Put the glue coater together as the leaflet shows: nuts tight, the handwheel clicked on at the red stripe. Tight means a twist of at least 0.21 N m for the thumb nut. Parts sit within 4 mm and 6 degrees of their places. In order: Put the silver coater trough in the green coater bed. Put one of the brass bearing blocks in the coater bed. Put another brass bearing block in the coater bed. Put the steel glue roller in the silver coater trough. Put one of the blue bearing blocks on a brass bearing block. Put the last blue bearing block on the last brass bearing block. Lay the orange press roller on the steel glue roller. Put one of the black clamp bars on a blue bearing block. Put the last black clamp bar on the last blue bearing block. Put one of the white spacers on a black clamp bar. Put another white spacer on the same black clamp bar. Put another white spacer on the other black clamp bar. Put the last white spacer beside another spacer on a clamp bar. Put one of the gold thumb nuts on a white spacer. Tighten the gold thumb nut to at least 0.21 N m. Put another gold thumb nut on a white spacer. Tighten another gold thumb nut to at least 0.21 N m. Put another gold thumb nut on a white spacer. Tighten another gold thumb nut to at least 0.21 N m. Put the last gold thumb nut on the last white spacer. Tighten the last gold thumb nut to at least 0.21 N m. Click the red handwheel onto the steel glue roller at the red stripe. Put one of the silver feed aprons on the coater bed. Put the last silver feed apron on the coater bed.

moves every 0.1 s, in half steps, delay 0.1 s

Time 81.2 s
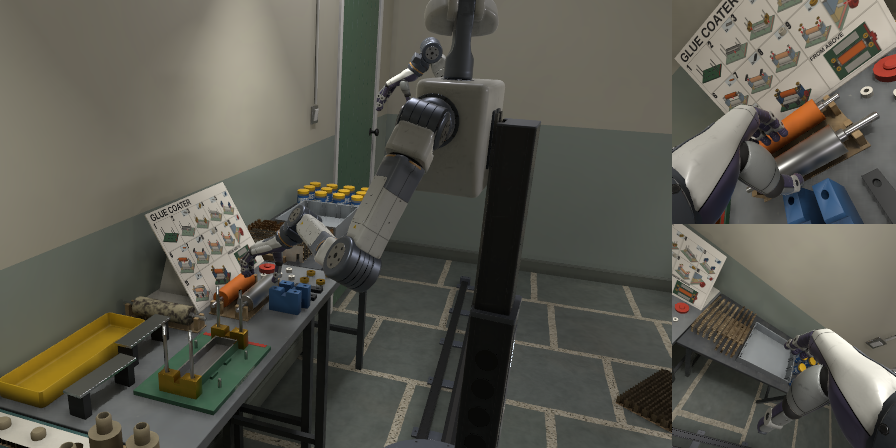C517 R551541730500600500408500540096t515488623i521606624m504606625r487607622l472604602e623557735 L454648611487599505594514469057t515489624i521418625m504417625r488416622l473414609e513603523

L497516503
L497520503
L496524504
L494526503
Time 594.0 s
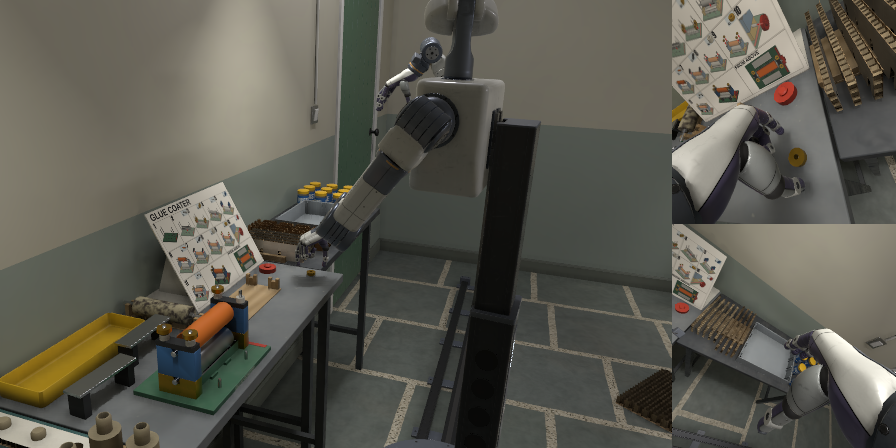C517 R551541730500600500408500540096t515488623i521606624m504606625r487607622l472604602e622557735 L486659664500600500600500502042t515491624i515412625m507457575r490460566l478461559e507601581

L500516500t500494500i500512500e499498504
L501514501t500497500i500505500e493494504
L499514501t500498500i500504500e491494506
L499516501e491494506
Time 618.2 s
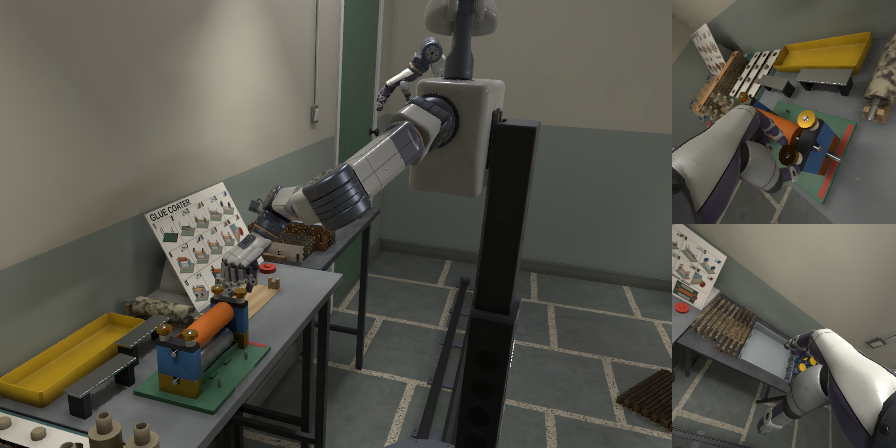C517 R551541730500600500408500540096t515488623i521606624m504606625r487607622l472604602e622557735 L450629545500600500580500560015t516475624i515434625m507455569r490458562l479460556e504557487

Lt497486497
Li503513496
Lt497486496i504514496
Lt496485496i504514495
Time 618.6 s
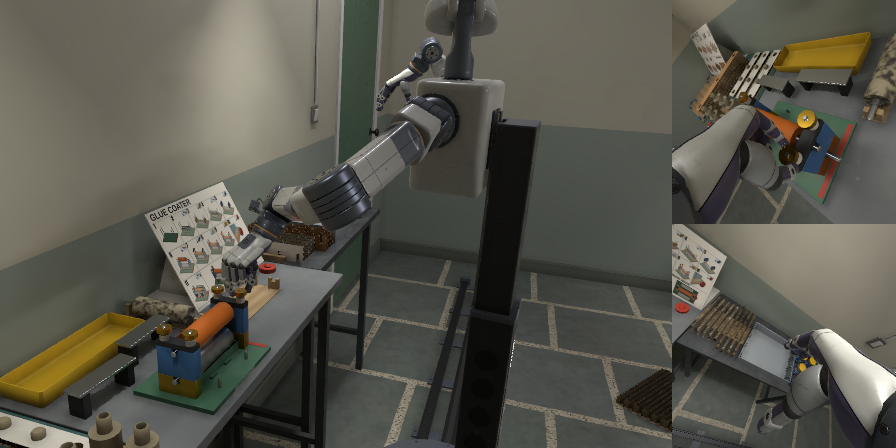C517 R551541730500600500408500540096t515488623i521606624m504606625r487607622l472604602e622557735 L450629545500600500580500560013t514473624i516435625m507455569r490458562l479460556e504557487

Lt496483497i504514496
Lt497482497i504515496
Lt498481497i503515496
Li501516496
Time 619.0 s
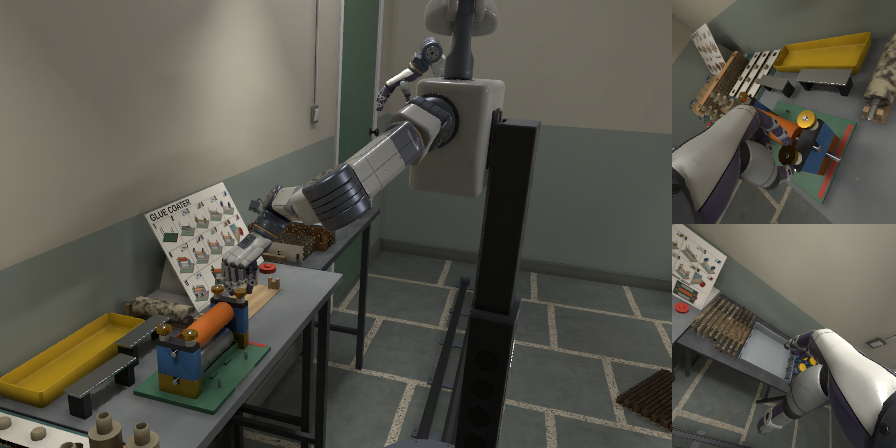C517 R551541730500600500408500540096t515488623i521606624m504606625r487607622l472604602e622557735 L450629545500600500580500560010t506471624i524438625m507455569r490458562l479460556e504557487

Lt503482497
Lt496497500i503502500
Lt495500500i505498500
Lt497501500
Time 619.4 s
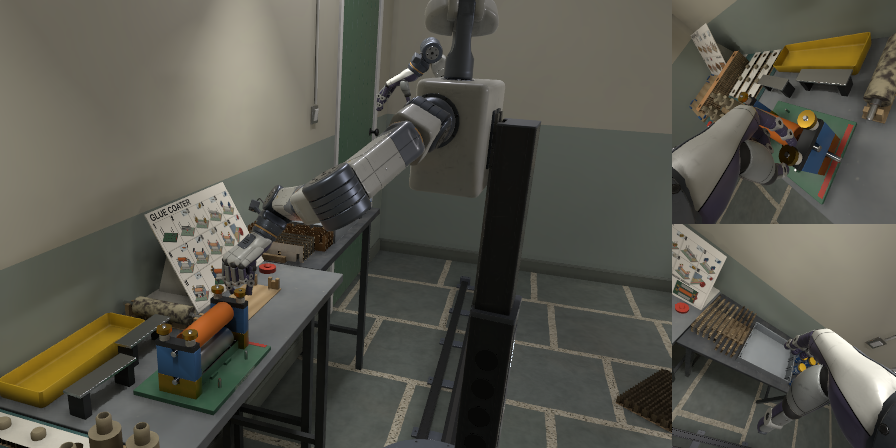C517 R551541730500600500408500540096t515488623i521606624m504606625r487607622l472604602e622557735 L450629545500600500580500560005t499468624i529441626m507455569r490458562l479460556e504557487

Lt503505500i498494500
Lt511508500i490492500
Lt516508500i484492500
Lt515504499i487497499
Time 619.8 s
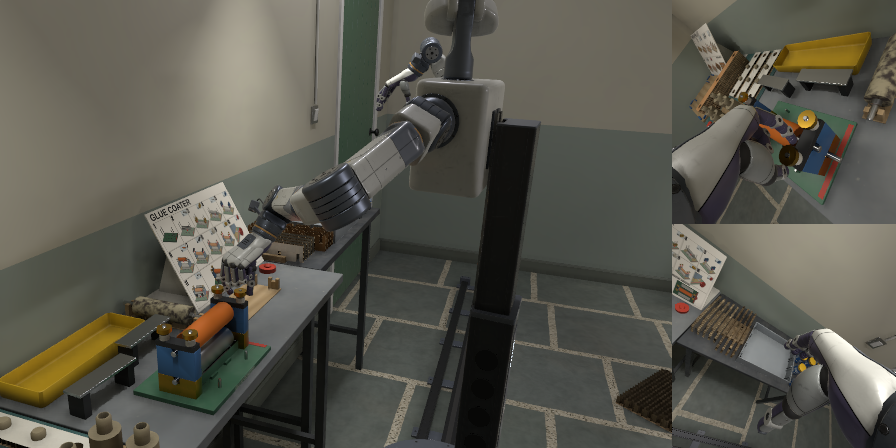C517 R551541730500600500408500540096t515488623i521606624m504606625r487607622l472604602e622557735 L450630545500600500580500560015t505474624i525433626m507455569r490458562l479460556e504557487

Lt509497499i493503499
Lt504490498i499511498
Lt501485497i501515497
Lt498486497i502514497
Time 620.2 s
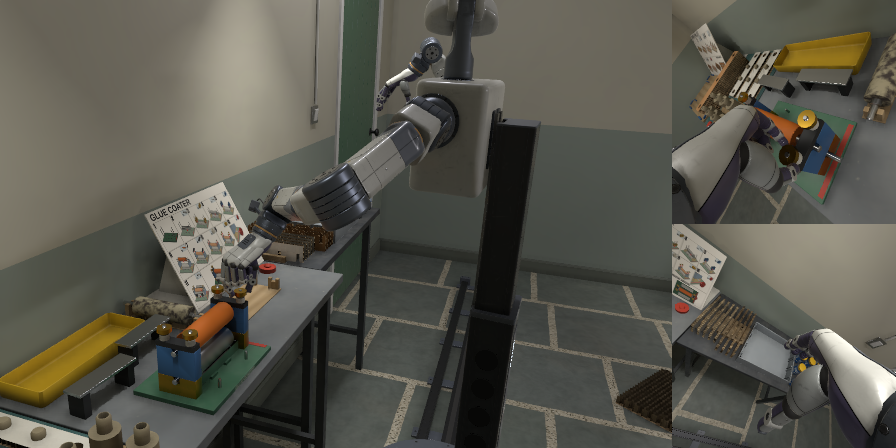C517 R551541730500600500408500540096t515488623i521606624m504606625r487607622l472604602e622557735 L450629545500600500580500560014t516474624i515435625m507455569r490458562l479460556e504557487

hold
Lt497486497i503513496
Lt497485497i505514496
Lt496484497i505514496
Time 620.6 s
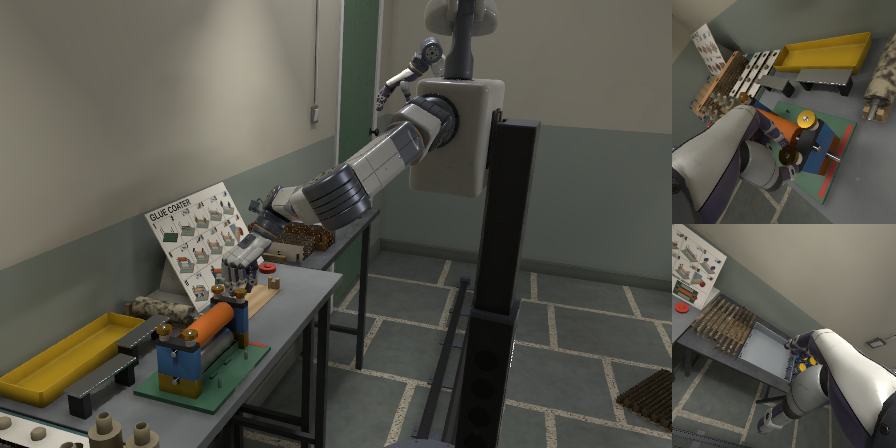C517 R551541730500600500408500540096t515488623i521606624m504606625r487607622l472604602e622557735 L450629545500600500580500560013t513474624i516436625m507455569r490458562l479460556e504557487

Lt497482497i505515496
Lt498482497i503515496
Lt499481497i501516496
hold
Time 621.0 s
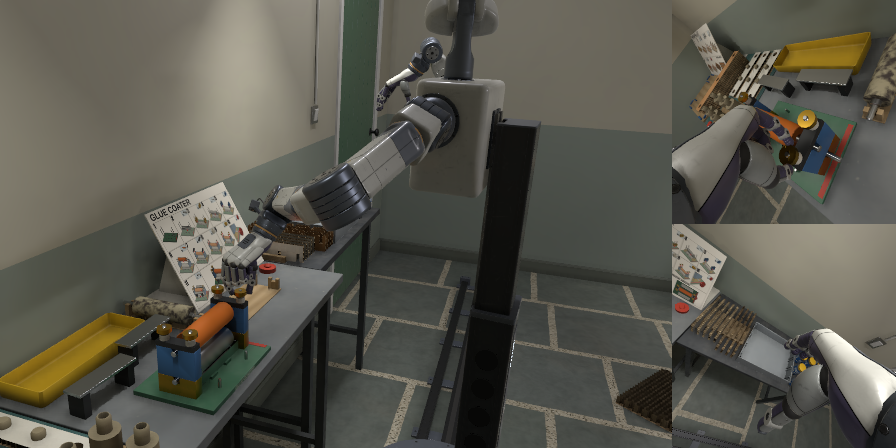C517 R551541730500600500408500540096t515488623i521606624m504606625r487607622l472604602e622557735 L450629545500600500580500560009t504471624i526438625m507455569r490458562l479460556e504557487

Lt497496499i503503499
Lt496499499i505500499
Lt496500500i505498500
Lt500503500i500495500
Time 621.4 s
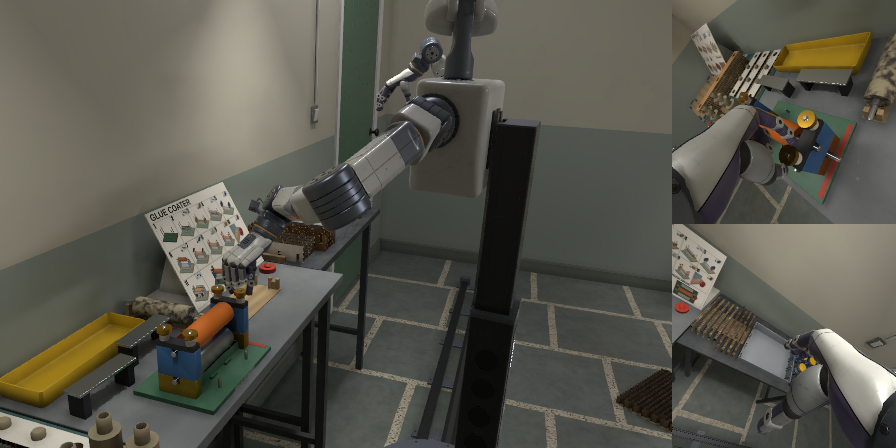C517 R551541730500600500408500540096t515488623i521606624m504606625r487607622l472604602e622557735 L450629545500600500580500560005t498468624i531440625m507455569r490458562l479460556e504557487

Lt508507500i493492500
Lt515508500i486492500
Lt516506500i485495500
Lt511500500i490500500
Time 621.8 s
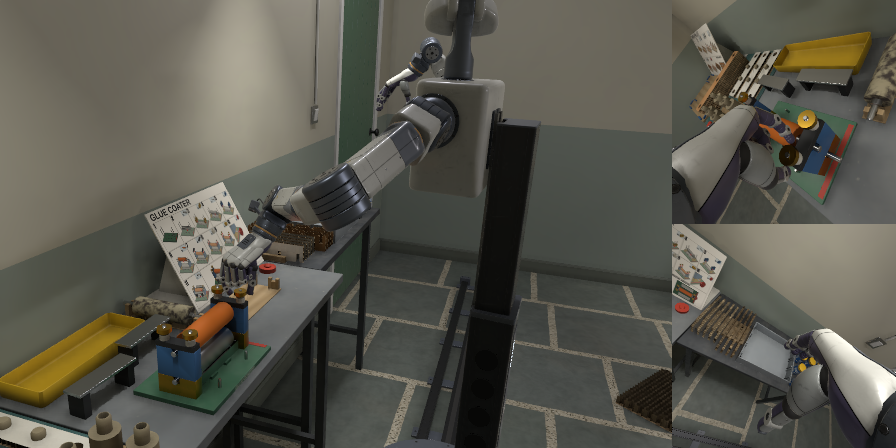C517 R551541730500600500408500540096t515488623i521606624m504606625r487607622l472604602e622557735 L450629545500600500580500560017t509475624i522431625m507455569r490458562l479460556e504557487

Lt505493499i497508499
Lt502486497i501514497
Lt501484497i502515497
Lt498486497
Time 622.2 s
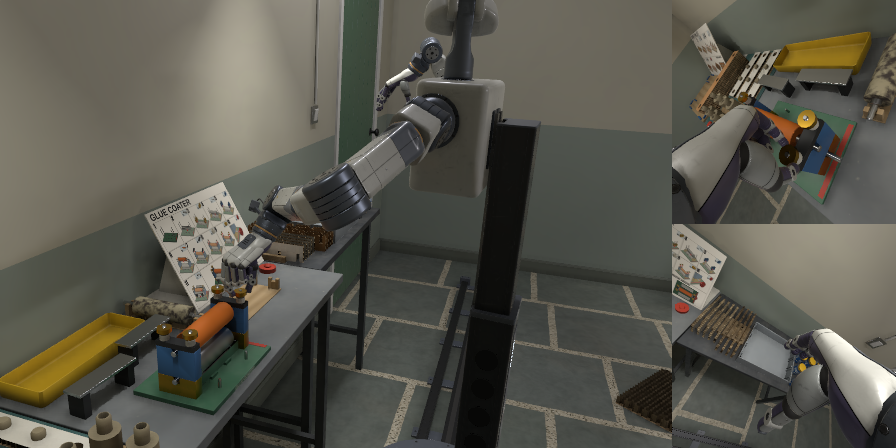C517 R551541730500600500408500540096t515488623i521606624m504606625r487607622l472604602e622557735 L450629545500600500580500560014t515474624i515435625m507455569r490458562l479460556e504557487

Lt498486496i503514496
Lt497485496i504514495
Lt497484496i505514495
Lt496483497i504515496
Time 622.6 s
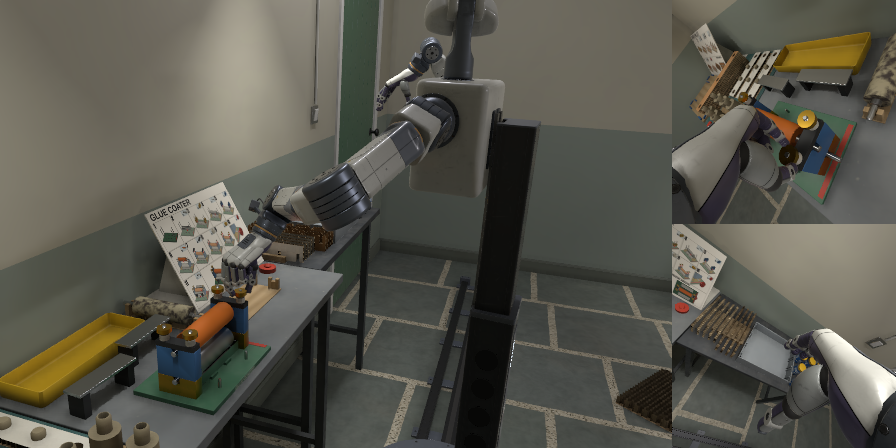C517 R551541730500600500408500540096t515488623i521606624m504606625r487607622l472604602e622557735 L450629545500600500580500560013t512473624i518436625m507455569r490458562l479460556e504557487

Lt497482497i503515496
Lt499481497i502516496
Lt501481497
Li499515495
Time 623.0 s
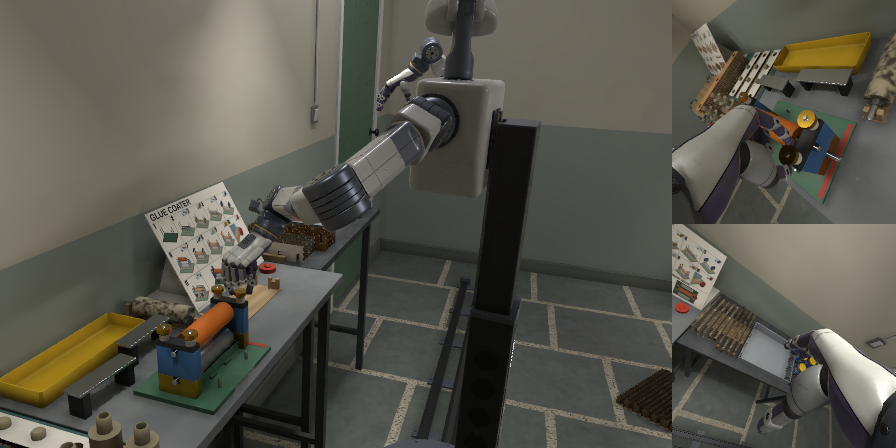C517 R551541730500600500408500540096t515488623i521606624m504606625r487607622l472604602e622557735 L450629545500600500580500560008t503470624i526439626m507455569r490458562l479460556e504557487

Lt496498500i504501500
Lt495501500i505498500
L500502500t497502500i502496500
L500502500t504506500i496493500
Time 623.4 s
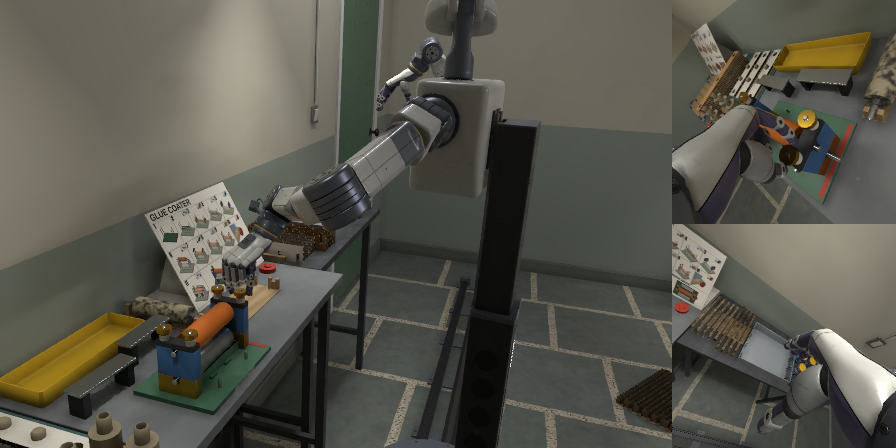C517 R551541730500600500408500540096t515488623i521606624m504606625r487607622l472604602e622557735 L450629545500600500580500560006t497468624i532440625m507455569r490458562l479460556e504557487

Lt512508500i488492500
Lt517508500i484493500
Lt514503499i488498499
Lt508496499i495505499
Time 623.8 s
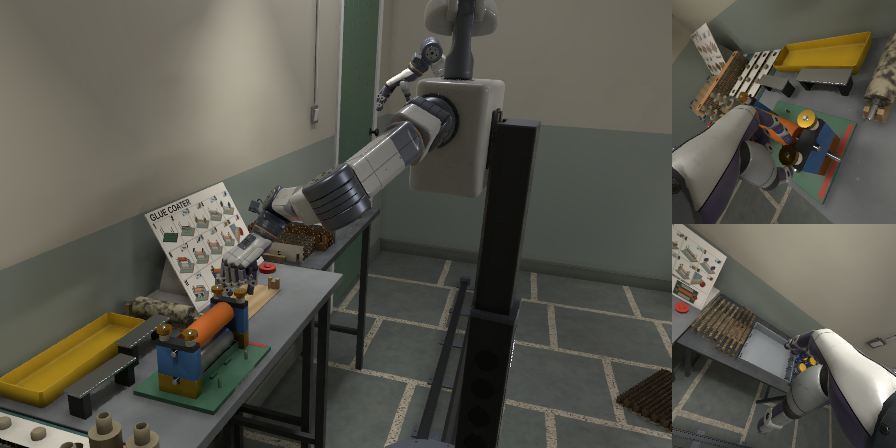C517 R551541730500600500408500540096t515488623i521606624m504606625r487607622l472604602e622557735 L450630545500600500580500560018t512476624i518431625m507455569r490458562l479460556e504557487

Lt503488498i500512498
Lt502484497i502515497
Lt498486497i502514497
Lt497486496
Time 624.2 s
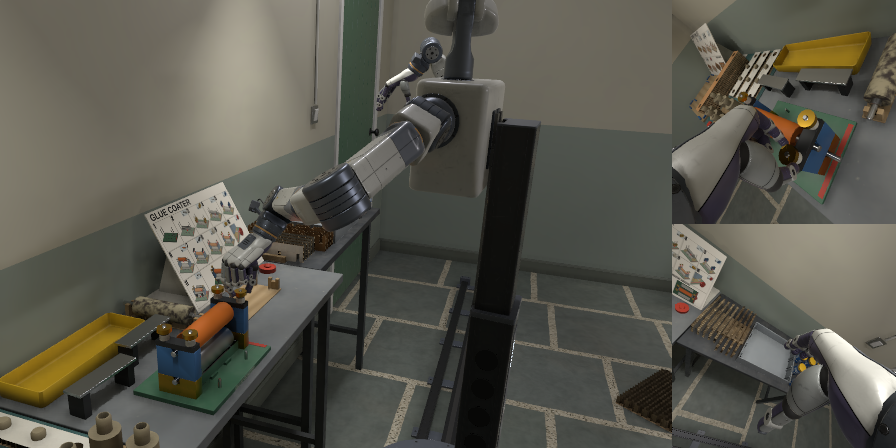C517 R551541730500600500408500540096t515488623i521606624m504606625r487607622l472604602e622557735 L450630545500600500580500560013t515474624i515435625m507455569r490458562l479460556e504557487

Lt497485497i503514496
Lt497485497i505514496
Lt496483497i505515496
Lt497482496i504515495
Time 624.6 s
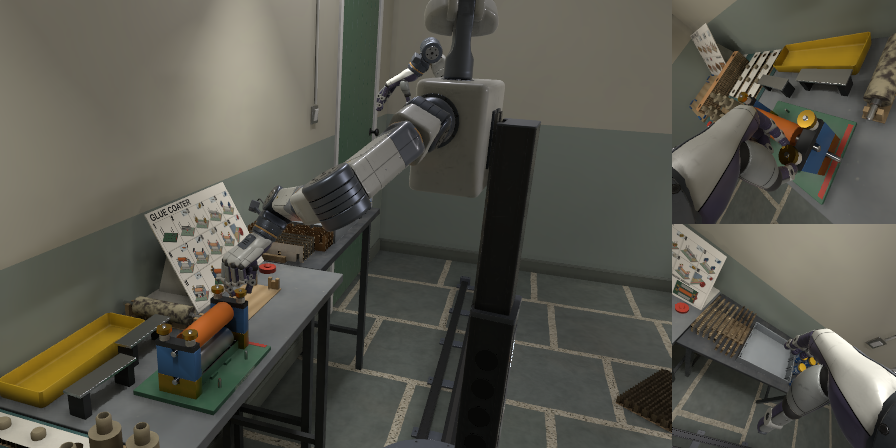C517 R551541730500600500408500540096t515488623i521606624m504606625r487607622l472604602e622557735 L450630545500600500580500560013t511473624i519435625m507455569r490458562l479460556e504557487

Lt498482497i502516496
Lt500482497i501516495
Lt502482497i499516495
Lt497496500i504503500
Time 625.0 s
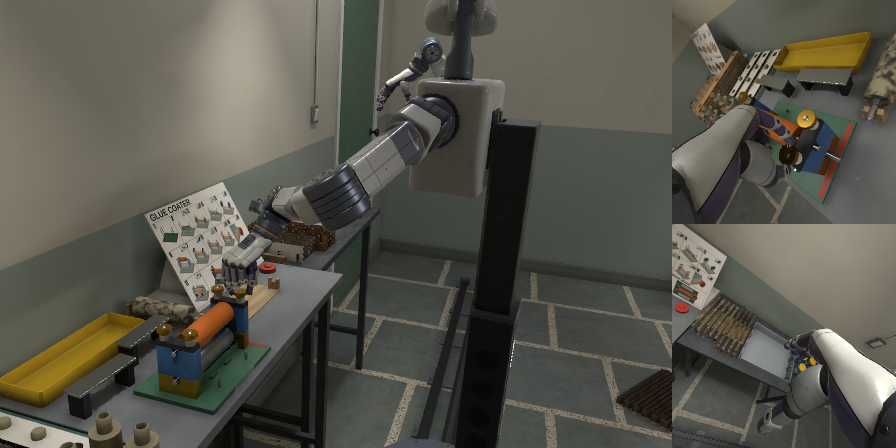C517 R551541730500600500408500540096t515488623i521606624m504606625r487607622l472604602e622557735 L450630545500600500580500560006t502469624i527439625m507455569r490458562l479460556e504557487

Lt496500500i505500500
Lt497502500i504498500
Lt501505500i499495500
Lt509508500i491492500
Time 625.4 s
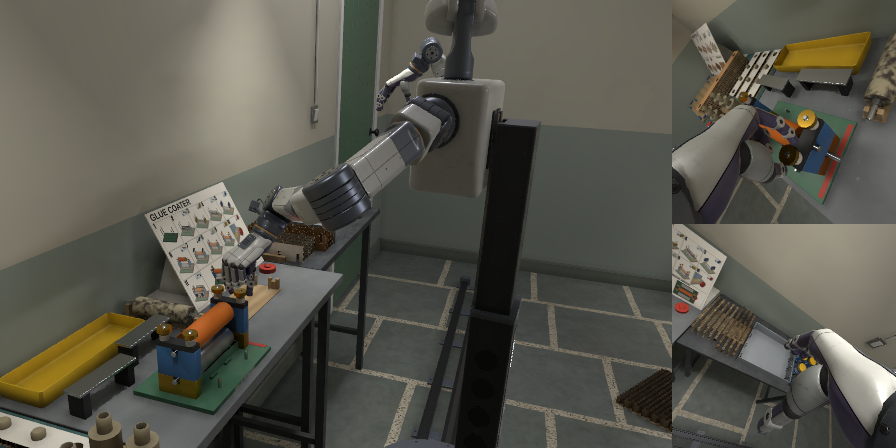C517 R551541730500600500408500540096t515488623i521606624m504606625r487607622l472604602e622557735 L450630545500600500580500560006t498469624i532439625m507455569r490458562l479460556e504557487

Lt515508500i485492500
Lt516505500i486495500
Lt510499499i492501499
Lt505491498i498509498
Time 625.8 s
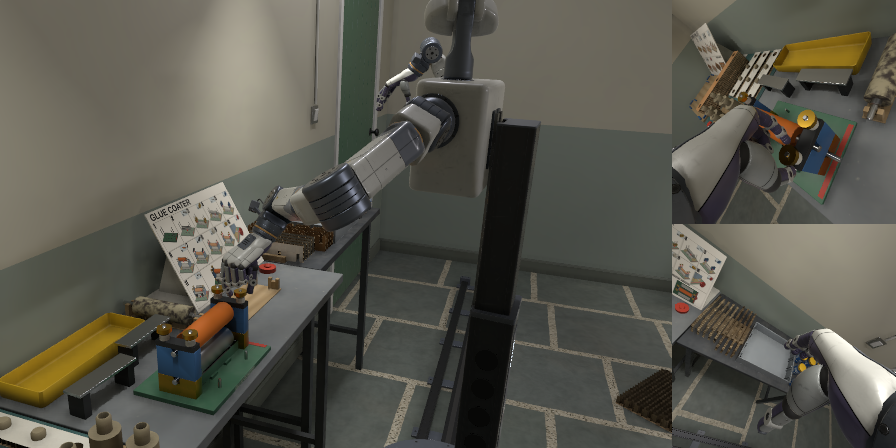C517 R551541730500600500408500540096t515488623i521606624m504606625r487607622l472604602e622557735 L450630545500600500580500560018t514476624i516431625m507455569r490458562l479460556e504557487

Lt501485497i501515497
Lt498485497i502515497
hold
Lt498486497i503514496
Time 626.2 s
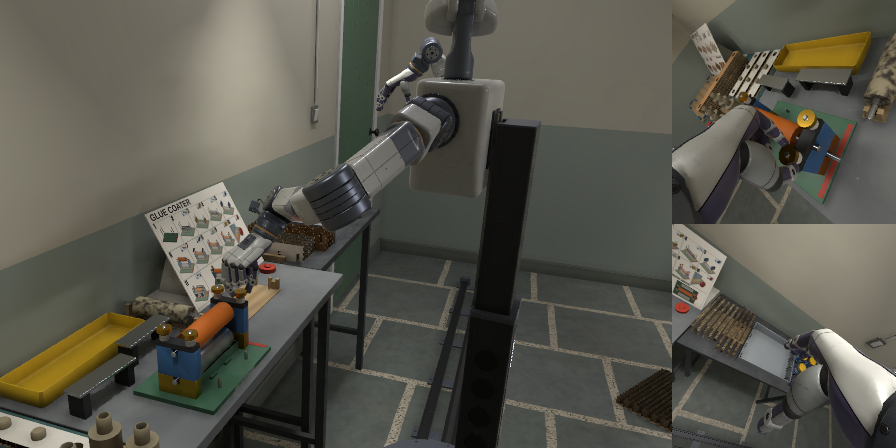C517 R551541730500600500408500540096t515488623i521606624m504606625r487607622l472604602e622557735 L450630545500600500580500560013t515474624i516435625m507455569r490458562l479460556e504557487

Lt497485497i504514496
Lt496484496i504514495
Lt496483496i504515495
Lt497482497i503516496
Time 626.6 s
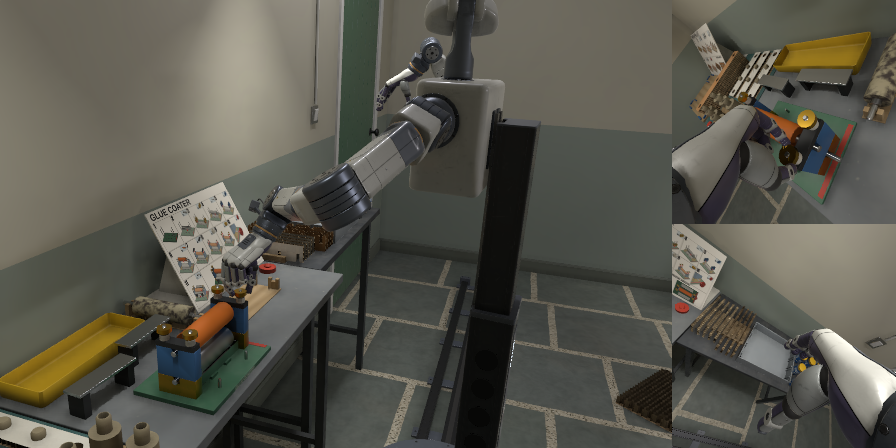C517 R551541730500600500408500540096t515488623i521606624m504606625r487607622l472604602e622557735 L450630545500600500580500560012t510473624i520436625m507455569r490458562l479460556e504557487

Lt499481497i503516496
Li501516496
Lt496495500i503503500
Lt496499500i503500500
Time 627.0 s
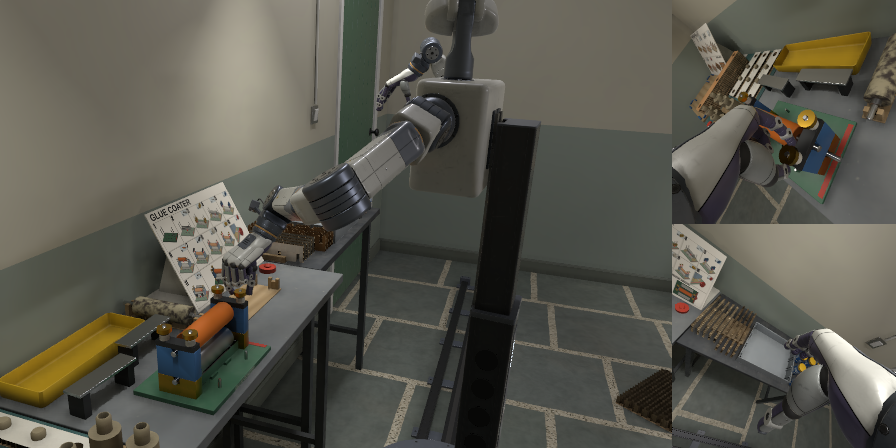C517 R551541730500600500408500540096t515488623i521606624m504606625r487607622l472604602e622557735 L450630545500600500580500560005t502468624i529441625m507455569r490458562l479460556e504557487

Lt496500500i504498500
Lt499502499i501497499
Lt506506500i495493500
Lt513509500i487492500
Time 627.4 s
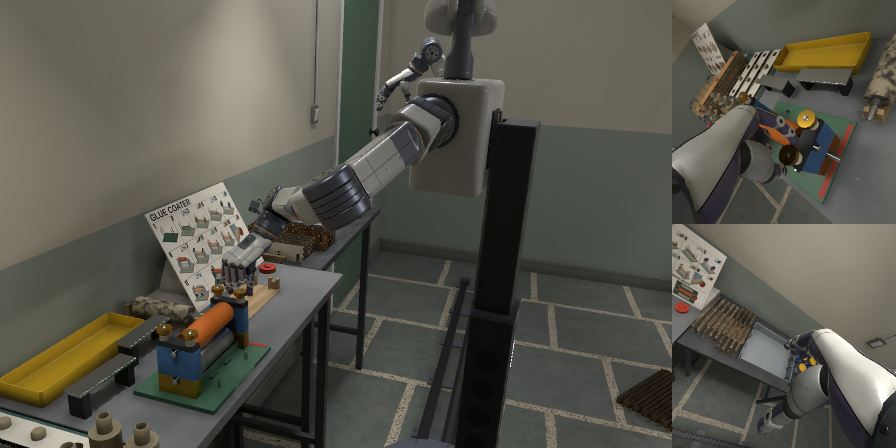C517 R551541730500600500408500540096t515488623i521606624m504606625r487607622l472604602e622557735 L450630545500600500580500560007t498469624i531438625m507455569r490458562l479460556e504557487

Lt517507500i484493500
Lt513502500i489499500
Lt507494499i496506499
Lt502487498i501513498
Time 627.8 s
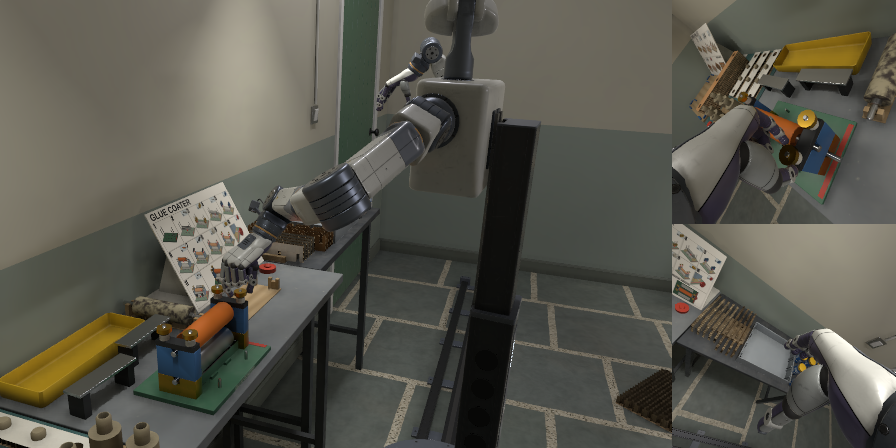C517 R551541730500600500408500540096t515488623i521606624m504606625r487607622l472604602e622557735 L450630545500600500580500560018t516476624i515431625m507455569r490458562l479460556e504557487

Lt501484497i502515497
Lt498486496i502514496
Lt497486497
Lt497485496i503514495
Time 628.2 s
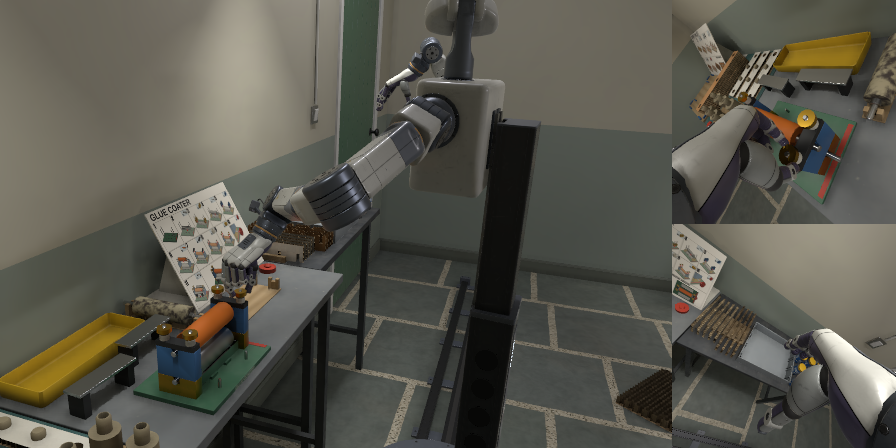C517 R551541730500600500408500540096t515488623i521606624m504606625r487607622l472604602e622557735 L450630545500600500580500560013t515474624i516435625m507455569r490458562l479460556e504557487

Lt496484496i504514495
Lt496483497i505515496
Lt497482497i505515496
Lt498481497i503516496
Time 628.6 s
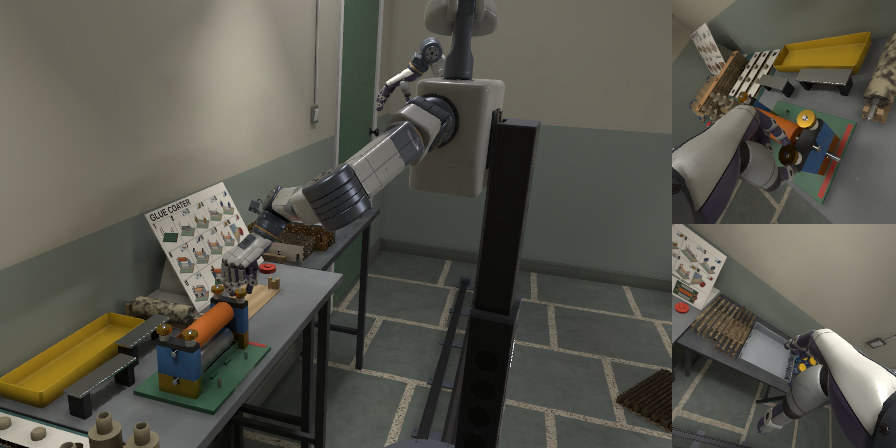C517 R551541730500600500408500540096t515488623i521606624m504606625r487607622l472604602e622557735 L450630545500600500580500560012t508473624i521436625m507455569r490458562l479460556e504557487

Li501516496
Lt502482497i498516495
Lt496497500i503502500
Lt495500500i504499500
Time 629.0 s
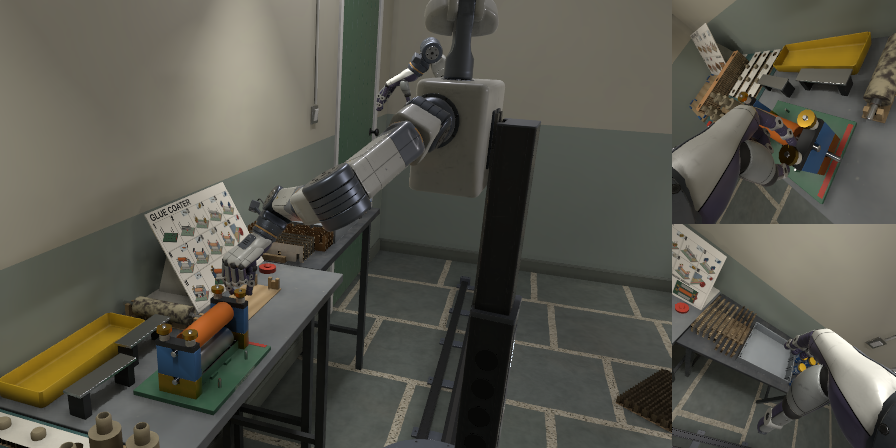C517 R551541730500600500408500540096t515488623i521606624m504606625r487607622l472604602e622557735 L450630545500600500580500560005t501468624i529441625m507455569r490458562l479460556e504557487

Lt497501500i503497500
Lt503505500i498494500
Lt511508500i490492500
Lt516508500i484493500
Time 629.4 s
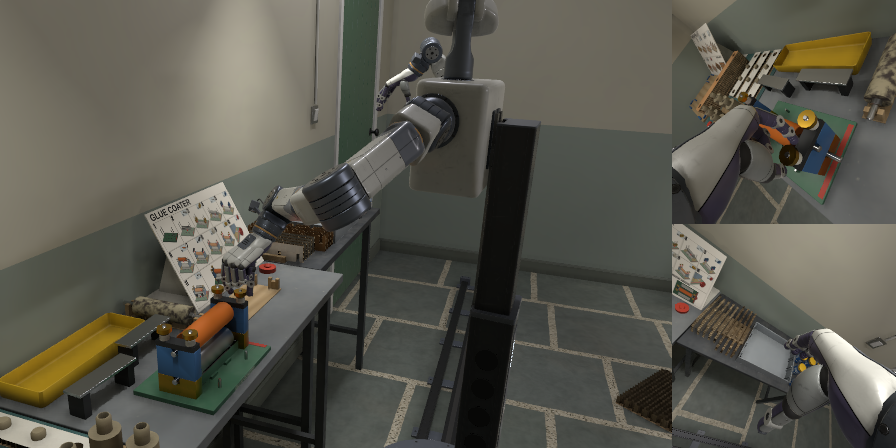C517 R551541730500600500408500540096t515488623i521606624m504606625r487607622l472604602e622557735 L450630544500600500580500560010t500471624i530436625m507455569r490458562l479460556e504557487

Lt515504499i487497499
Lt509498499i493503499
Lt504490498i499510498
Lt501485497i501515497
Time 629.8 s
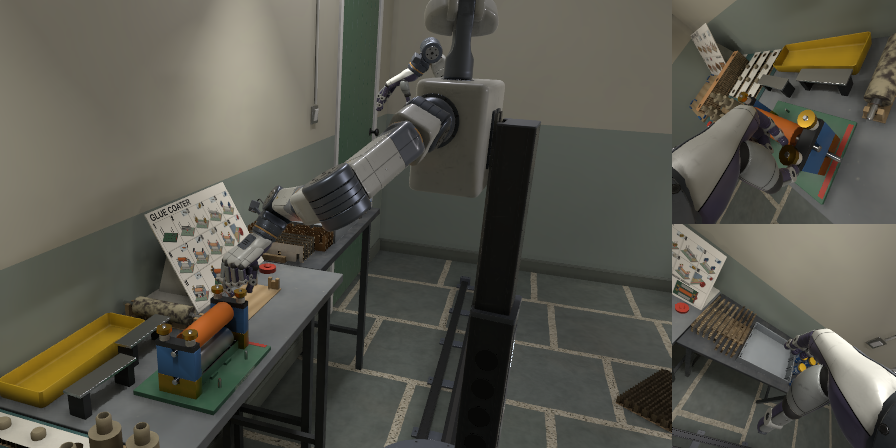C517 R551541730500600500408500540096t515488623i521606624m504606625r487607622l472604602e622557735 L450630545500600500580500560016t516476624i515433625m507455569r490458562l479460556e504557487

Lt498485497i502515497
Lt497485497
Li503514496
Lt497484496i505515495
Lt496483496i505515495
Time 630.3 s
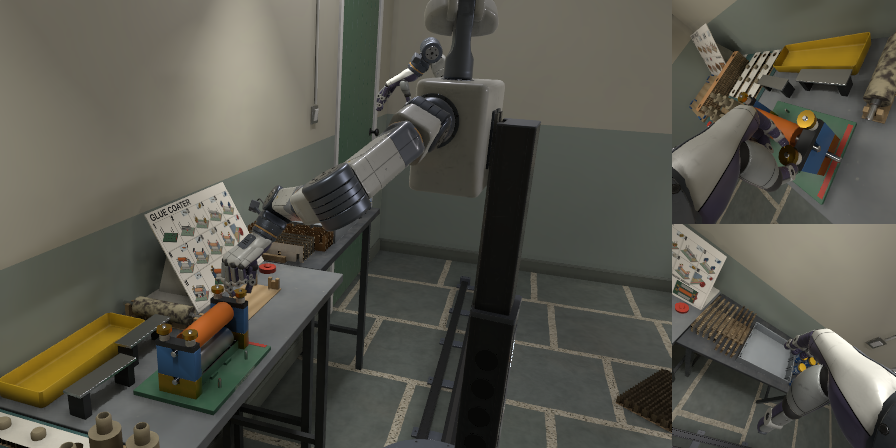C517 R551541730500600500408500540096t515488623i521606624m504606625r487607622l472604602e622557735 L450630545500600500580500560014t513474624i517435625m507455569r490458562l479460556e504557487

Lt496482497i505516496
Lt497481497i503516496
Lt500481497i502516496
Lt502482497i499516495
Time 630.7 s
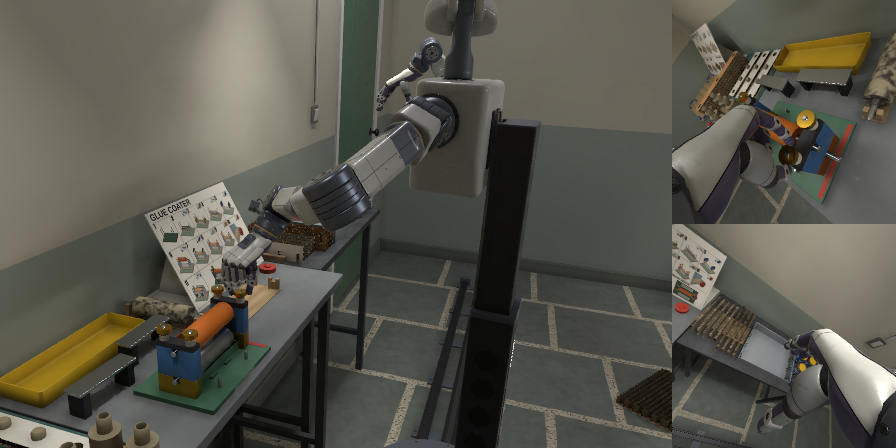C517 R551541731500600500408500540096t515488623i521606624m504606625r487607622l472604602e622557735 L450630545500600500580500560007t503469624i527439625m507455569r490458562l479460556e504557487

Lt497497500i503503500
Lt496500500i503499500
Lt496501500i504498500
Lt500503500i500495500
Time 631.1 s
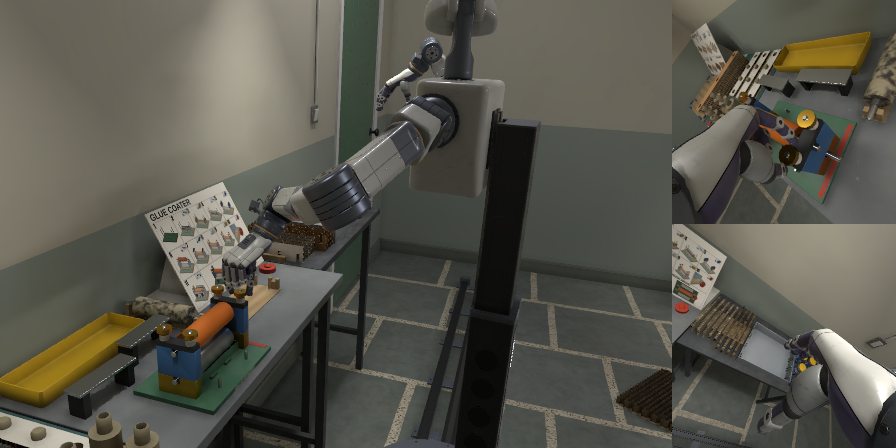C517 R551541730500600500408500540096t515488623i521606624m504606625r487607622l472604602e622557735 L450630545500600500580500560005t498468624i531440625m507455569r490458562l479460556e504557487

Lt507507500i493492500
Lt515509500i486492500
Lt517507500i485495500
Lt512501499i491500499
